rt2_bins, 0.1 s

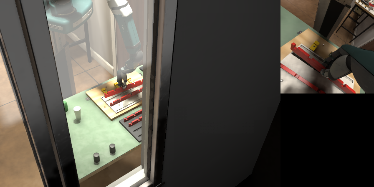R 458 -91 55, 13 -28 -95, -84 48 -26, 4, tips 16 36 124, 24 55 125, 6 54 125. Base. Camera 1104 -1374 1257, -29 69 -66, 92 39 1

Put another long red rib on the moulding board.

0 128 128 128 129 129 128 255 128 128 128 128 128 128 128 128 128 128 128 128
